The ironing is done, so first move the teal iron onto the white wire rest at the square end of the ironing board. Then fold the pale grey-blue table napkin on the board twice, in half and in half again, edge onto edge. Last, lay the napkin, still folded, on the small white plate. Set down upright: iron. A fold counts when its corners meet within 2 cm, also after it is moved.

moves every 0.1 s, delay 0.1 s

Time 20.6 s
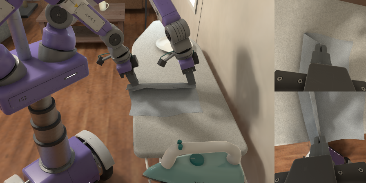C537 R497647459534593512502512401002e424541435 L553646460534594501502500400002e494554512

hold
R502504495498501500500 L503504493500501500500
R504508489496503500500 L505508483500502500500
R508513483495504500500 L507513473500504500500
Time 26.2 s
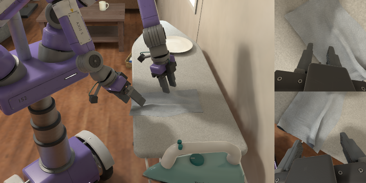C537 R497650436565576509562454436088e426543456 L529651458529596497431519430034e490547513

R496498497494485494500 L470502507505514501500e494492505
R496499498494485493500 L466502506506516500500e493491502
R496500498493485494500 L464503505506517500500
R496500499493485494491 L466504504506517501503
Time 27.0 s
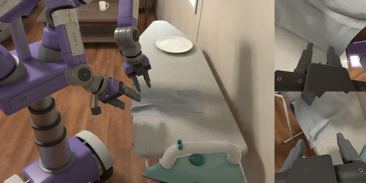C537 R493651435570567526571433479066e430548454 L503654461527596499407526473041e486542513

R495505499494485494500 L481506498506516501500
R496505499494487494496 L483506498505515501500
R497504500495490495500 L487505498503511501500
R498503500497493497500 L491503499502507500500
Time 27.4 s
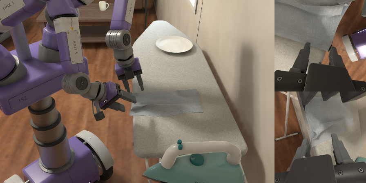C537 R491653435570563534568427498051e433553453 L496656460526597500404526495044e487543510

L496501500501504500500
hold
R500500500500500500500 L500500500
hold
R500502500 L500501498
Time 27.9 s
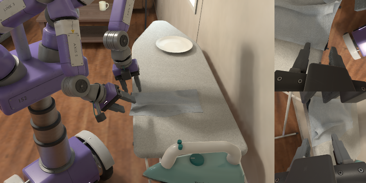C537 R491653435569563535567426501051e433554452 L495656461526597500403526498044e487543509

R504509499 L501503491
R507517498 L501505485
R507524498 L501506484
R505524500500500500497e510522499 L501506487
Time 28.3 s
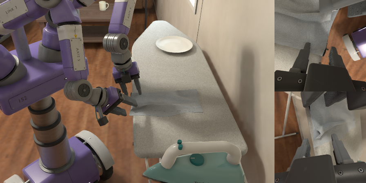C537 R493660435569563535567426501051e436559451 L495658455526597500403526498044e490547506

R505513500 L500506490
R507499500 L501507492
R504490500 L501507494
R500488500500500500495 L500506496
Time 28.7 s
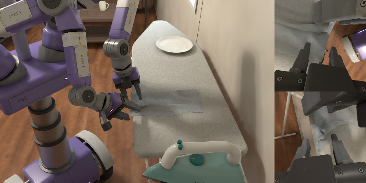C537 R495661435569563535567426501048e437561451 L496661452526597500403526498044e492550502

R498492500 L500503499
R499497500
hold
R500500500500500500460
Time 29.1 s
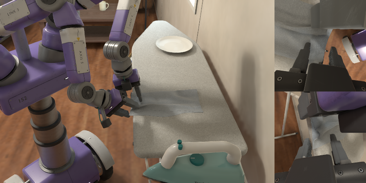C537 R495659435569563535567426501045e437559451 L496662451526597500403526498044e492551502

R500500500500500500460
R500500500500500500469
hold
hold
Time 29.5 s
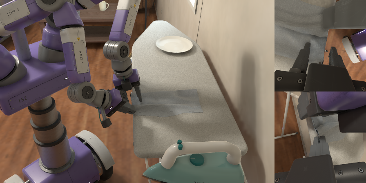C537 R495659435569563535567426501002e437559451 L496662452526597500403526498044e492551502

hold
L500501500
L500503500
L500505501
L499504504
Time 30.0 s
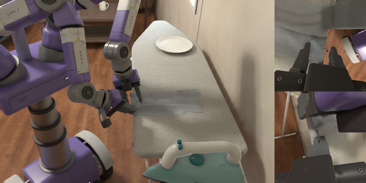C537 R495659435569563535567426501002e437559451 L496663452526597500403526498044e493552501

L498502509
L498501513
L498501513e500499509
L498501508e501501507
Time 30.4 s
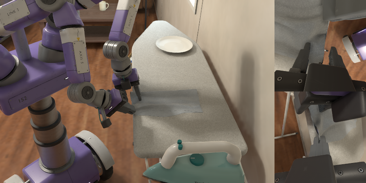C537 R495659435569563535567426501002e437559451 L495663455526597500403526498045e492551503

L499501504
hold
hold
L501495504
L501491506
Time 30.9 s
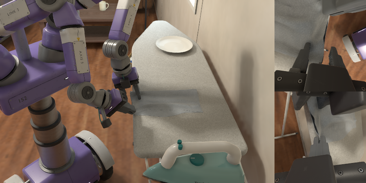C537 R495659435569563535567426501002e437559451 L495663457526597500404526498045e492551505

L501494507
L501500506
L501502504
hold
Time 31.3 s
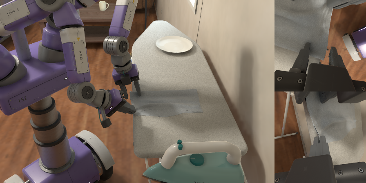C537 R495659435569563535567426501002e437559451 L495661459526597500403526498044e491548508

hold
L500500500501500500460
L500500500501500500460
L500500499500500500460
